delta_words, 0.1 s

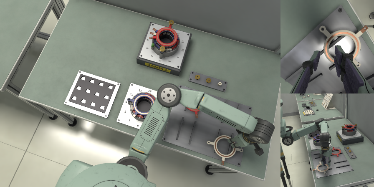R 441 1118 141, 0 100 0, -85 0 -52, 34. Base. Camera 1193, 0 95 31, 100 0 0

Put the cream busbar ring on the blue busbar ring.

R down 7 tipaway 0 B500500500
